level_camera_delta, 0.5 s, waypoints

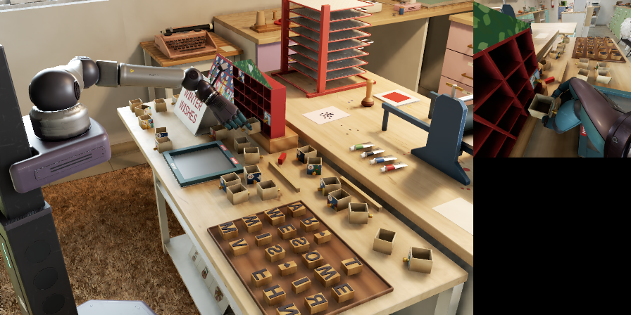R 10 703 1493, 58 78 25, 41 -1 -91, 24, tips 15 19 124, 16 73 125, 6 45 63, -10 42 57, -22 41 51. Base. Camera 788, -1 49 87, 100 3 0

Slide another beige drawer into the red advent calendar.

R508501501500499503485t503520495i502480495m500500500r500500500l500500500
